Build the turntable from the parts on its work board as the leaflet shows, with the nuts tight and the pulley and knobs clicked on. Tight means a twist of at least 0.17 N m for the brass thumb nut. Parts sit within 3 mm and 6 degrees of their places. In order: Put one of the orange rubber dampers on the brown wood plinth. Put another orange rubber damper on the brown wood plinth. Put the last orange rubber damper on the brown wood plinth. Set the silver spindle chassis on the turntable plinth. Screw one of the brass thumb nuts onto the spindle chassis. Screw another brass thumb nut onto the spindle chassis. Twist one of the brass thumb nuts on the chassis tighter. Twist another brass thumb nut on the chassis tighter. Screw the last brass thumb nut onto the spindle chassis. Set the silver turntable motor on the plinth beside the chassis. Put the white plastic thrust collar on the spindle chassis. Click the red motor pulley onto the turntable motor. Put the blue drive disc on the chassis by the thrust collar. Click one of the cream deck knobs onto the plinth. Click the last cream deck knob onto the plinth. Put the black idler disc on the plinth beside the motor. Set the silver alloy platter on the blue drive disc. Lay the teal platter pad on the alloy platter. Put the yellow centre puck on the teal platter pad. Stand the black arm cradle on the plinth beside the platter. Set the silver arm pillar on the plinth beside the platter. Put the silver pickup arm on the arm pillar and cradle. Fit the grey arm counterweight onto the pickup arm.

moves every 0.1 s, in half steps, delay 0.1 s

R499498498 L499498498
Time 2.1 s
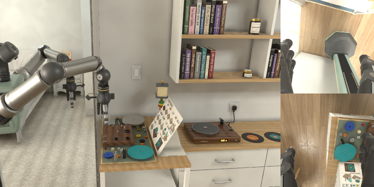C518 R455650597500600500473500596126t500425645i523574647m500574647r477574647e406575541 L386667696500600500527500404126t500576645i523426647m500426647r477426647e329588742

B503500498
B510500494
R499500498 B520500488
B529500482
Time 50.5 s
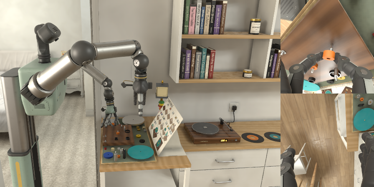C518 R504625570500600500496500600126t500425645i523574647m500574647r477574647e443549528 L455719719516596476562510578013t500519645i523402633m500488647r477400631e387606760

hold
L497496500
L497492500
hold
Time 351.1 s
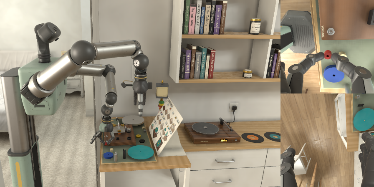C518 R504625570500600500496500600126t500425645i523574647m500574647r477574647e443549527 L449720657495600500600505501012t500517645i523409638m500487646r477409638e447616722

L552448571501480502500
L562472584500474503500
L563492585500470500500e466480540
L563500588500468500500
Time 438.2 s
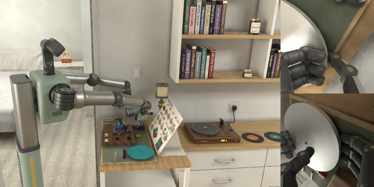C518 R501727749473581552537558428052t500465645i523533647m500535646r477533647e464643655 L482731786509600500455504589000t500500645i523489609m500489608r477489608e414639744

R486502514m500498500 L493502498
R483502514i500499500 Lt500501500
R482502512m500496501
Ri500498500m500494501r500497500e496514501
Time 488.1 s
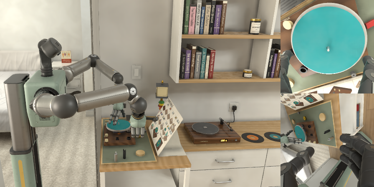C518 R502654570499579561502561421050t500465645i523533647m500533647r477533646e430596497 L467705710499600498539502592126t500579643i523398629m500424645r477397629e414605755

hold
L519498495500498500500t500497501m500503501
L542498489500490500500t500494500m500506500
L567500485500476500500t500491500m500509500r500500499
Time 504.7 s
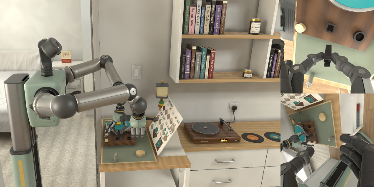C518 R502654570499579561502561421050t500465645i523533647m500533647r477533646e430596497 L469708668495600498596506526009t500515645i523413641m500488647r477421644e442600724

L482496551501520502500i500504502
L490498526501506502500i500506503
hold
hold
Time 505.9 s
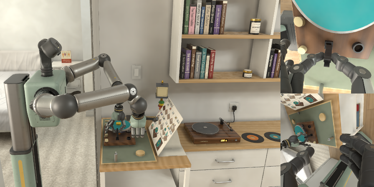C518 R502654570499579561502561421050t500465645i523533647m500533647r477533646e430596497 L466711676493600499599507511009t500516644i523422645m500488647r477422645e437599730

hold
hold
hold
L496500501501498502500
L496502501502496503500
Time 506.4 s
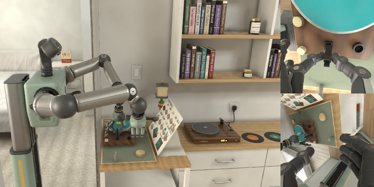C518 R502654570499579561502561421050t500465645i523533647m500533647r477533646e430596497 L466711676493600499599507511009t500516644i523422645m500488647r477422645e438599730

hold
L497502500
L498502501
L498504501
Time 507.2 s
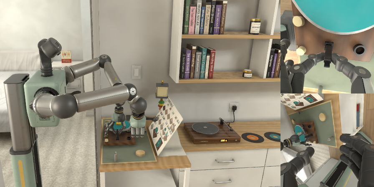C518 R502654570499579561502561421050t500465645i523533647m500533647r477533646e430596497 L466713676492600500599508513006t500514644i523422645m500490646r477422645e439600729

L496508501
hold
hold
hold
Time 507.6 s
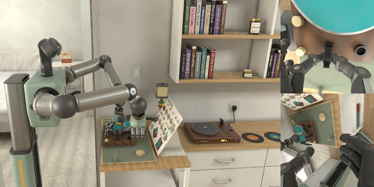C518 R502654570499579561502561421050t500465645i523533647m500533647r477533646e430596497 L466714676492600500599508513005t500514643i523422645m500491645r477422645e439601729

L498504501
L498506501
L498508501
L498508501
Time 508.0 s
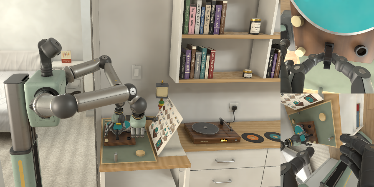C518 R502654570499579561502561421050t500465645i523533647m500533647r477533646e430596497 L466715676492600500599508513003t500513643i523422645m500492645r477422645e439602729

hold
Lm500504499
Lt500499500m500501500
L498498501t500501500m500499500
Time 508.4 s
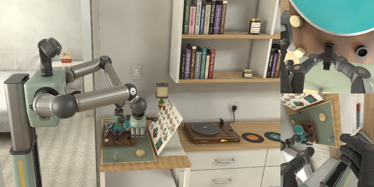C518 R502654570499579561502561421050t500465645i523533647m500533647r477533646e430596497 L466716676492600500599508513003t500513643i523422645m500491645r477422645e439602729

hold
Lt500502500
Lm500499500
Lt500504500m500497500
Lt500504500m500497499
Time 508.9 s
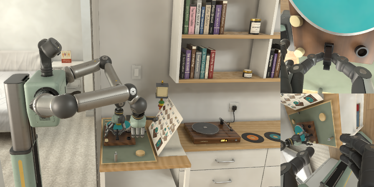C518 R502654570499579561502561421050t500465645i523533647m500533647r477533646e430596497 L466715676492600500599508513008t500515643i523422645m500489646r477422645e439602729

Lm500497499
Lt500501500i500497499m500498500r500497499
Li500489494m500497501r500489494
Lt500500501i500486492m500497501r500486492
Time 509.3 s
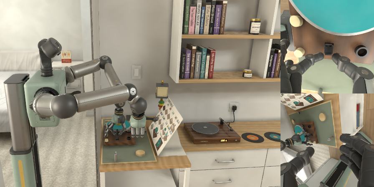C518 R502654570499579561502561421050t500465645i523533647m500533647r477533646e430596497 L466716676492600500599508513014t500518644i523420644m500486645r477420645e439602729

Lt500501501i500486492m500497501r500486492
Li500488492r500487491
Li500490492r500489492
Lt500503500i500495495m500497500
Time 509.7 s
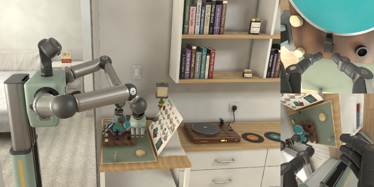C518 R502654570499579561502561421050t500465645i523533647m500533647r477533646e430596497 L466716676492600500599508513018t500519644i523403634m500483646r477404635e439602729

L497498505494500499500i500494495r500496496
L496496511489500499500r500498498
L494494515482500497500r500497497
L492496519476500496500r500497498
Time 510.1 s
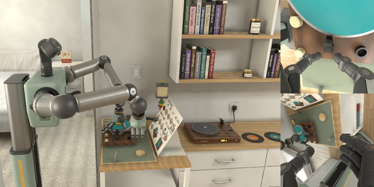C518 R502654570499579561502561421050t500465645i523533647m500533647r477533646e430596497 L466715677493600495599508513023t500521644i523399631m500481646r477401632e437603732

L492498522473500496500r500496496
L495500522471502495500r500497497
L496502521472502494500r500499499e443540561
L495504519476500496500e450538550
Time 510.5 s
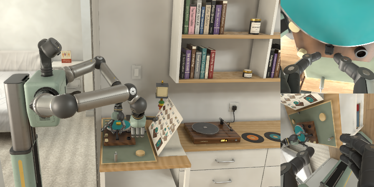C518 R502654570499579561502561421050t500465645i523533647m500533647r477533646e430596497 L465715681496597475599507510023t500522644i523398629m500480646r477397629e426606746

L496504514482500497500e465526530
L497502510488500497500
L497502505492500499500
L497500502494500499500
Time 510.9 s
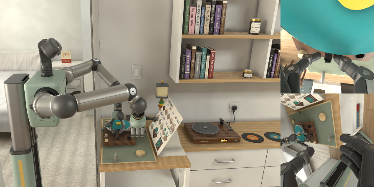C518 R502654570499579561502561421050t500465645i523533647m500533647r477533646e430596497 L465716683498593464599506510023t500522644i523398629m500480646r477398629e417612754

hold
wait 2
Lt500498500m500503500
Lt500494500m500506500
Lt500491500m500504500
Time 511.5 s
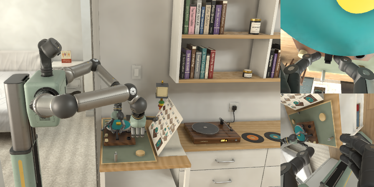C518 R502654570499579561502561421050t500465645i523533647m500533647r477533646e430596497 L465716684498592462599506510023t500522644i523398629m500481646r477398629e416613755

Lt500496500m500504500
Lt500496500m500504500
Lt500496500m500504500
Lt500499500m500501500
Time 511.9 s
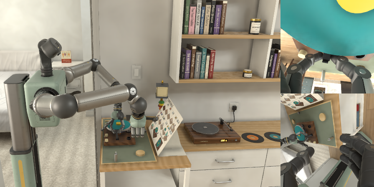C518 R502654570499579561502561421050t500465645i523533647m500533647r477533646e430596497 L465716684498592462599506510012t500516644i523398629m500486646r477398629e416613755

Lt500497499i500501501m500506498r500502502
Lt500494498i500505504m500510496r500506505
Li500508507
Lr500506505
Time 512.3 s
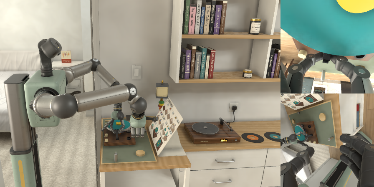C518 R502654570499579561502561421050t500465645i523533647m500533647r477533646e430596497 L465716684498592462599506510009t500514645i523401632m500487646r477401632e416613755

L497496500503500500500i500506505r500506505
L499494498507500499500i500506505r500507505
L501492494514500502500t500494498r500507505
L499492493522500503500
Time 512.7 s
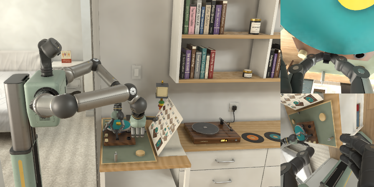C518 R502654570499579561502561421050t500465645i523533647m500533647r477533646e430596497 L465715683498594466599506510007t500514645i523408638m500488646r477409638e417612754

L501492489528500503500i500503502r500505503
L503492488532500505500
L503492488534500504500
L501492489532500502500i500502501r500502501
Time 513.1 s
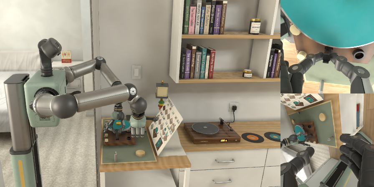C518 R502654570499579561502561421050t500465645i523533647m500533647r477533646e430596497 L466714682495599486599507511008t500514645i523412640m500488646r477414642e427607745

L500494490528500503500r500503501
L499496493521500504500
L499498496514500502500t500495498i500503501m500507498r500503501
Li500503502r500504502
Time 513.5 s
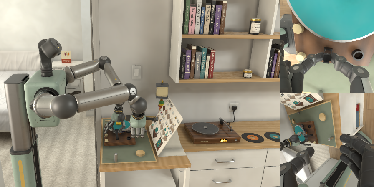C518 R502654570499579561502561421050t500465645i523533647m500533647r477533646e430596497 L466713680493600505599507512004t500512644i523413641m500490645r477418643e438603732

Li500504502m500508497r500505502
hold
hold
Li500502501
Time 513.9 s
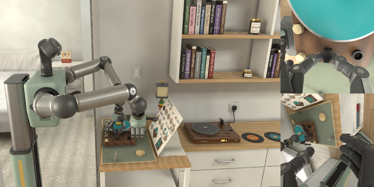C518 R502654570499579561502561421050t500465645i523533647m500533647r477533646e430596497 L466713680493600506599506512006t500513644i523418644m500489646r477422645e439603730

hold
L497500500
hold
L497500502
hold
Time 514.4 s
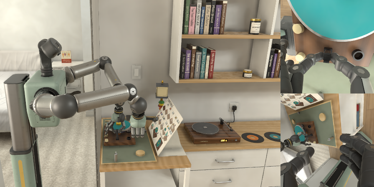C518 R502654570499579561502561421050t500465645i523533647m500533647r477533646e430596497 L466713679493600506599506512009t500514645i523419644m500487647r477423645e439603730

hold
L499500496510500500500
L499500493520500502500
L500500487525500503500
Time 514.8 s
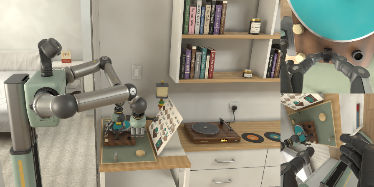C518 R502654570499579561502561421050t500465645i523533647m500533647r477533646e430596497 L466714679493599509599506513009t500514645i523420644m500487647r477423645e440603728

L501500489525500503500e536494420
L500502490522500503500e530494425
L499502493520500502500e524494427
L499504496517500502500e519494434
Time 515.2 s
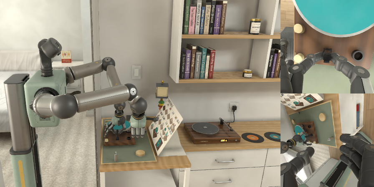C518 R502654570499579561502561421050t500465645i523533647m500533647r477533646e430596497 L467714677491596526599506514009t500514645i523420644m500487647r477423645e447602712

L499504496514500502500
L499504496508500501500
L499504498506500501500
L498502501
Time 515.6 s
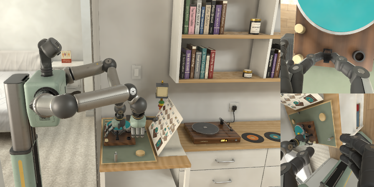C518 R502654570499579561502561421050t500465645i523533647m500533647r477533646e430596497 L467715676489593536599506514009t500514645i523420644m500487647r477423645e451601701

L497502502
hold
hold
hold
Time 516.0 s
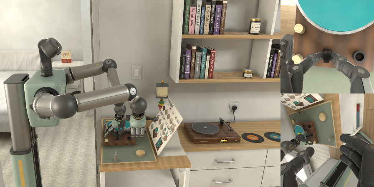C518 R502654570499579561502561421050t500465645i523533647m500533647r477533646e430596497 L467715676489592537599506514009t500514645i523420644m500487647r477423645e451602700

Lt500497499m500506498
Lt500501500m500501500
Lm500499500
Lt500501500
Lt500501500m500499500
Lt500501500m500499500
Lt500505500i500499499m500495500r500498499
Li500489493r500488494
Li500486492m500497500r500483491
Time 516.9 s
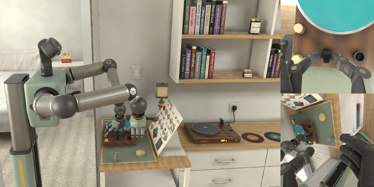C518 R502654570499579561502561421050t500465645i523533647m500533647r477533646e430596497 L467716676489592537599506514017t500518645i523419644m500483647r477422645e451602700

Li500487491r500486492
Li500488491r500487491
Li500495496r500490492
hold
